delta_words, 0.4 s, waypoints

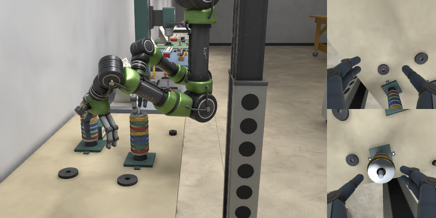R -103 395 1329, 0 100 -1, 23 1 97, 79, tips 0 -48 145, 12 48 146, -12 48 147. L -207 410 1025, 0 100 1, -78 0 62, 90, tips 0 54 145, 12 -53 146, -12 -53 147. Base. Camera 631, 0 29 96, 100 1 0

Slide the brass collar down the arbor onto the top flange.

R left 22 up 38 away 61 cw 9 close 10t500507500i500494500m500495500 L right 0 close 1t500500500i500500500m500500500 B500500500
